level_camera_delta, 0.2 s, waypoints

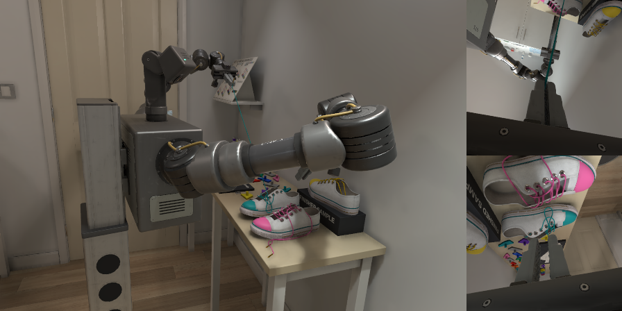R 233 293 911, -29 81 51, -87 0 -49, 12. L -6 13 1316, 37 46 -80, 91 0 42, 2. Base. Camera 507, 1 25 97, 100 -4 0

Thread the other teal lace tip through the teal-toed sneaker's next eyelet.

R500500500 L502505491501499501498 B500500500
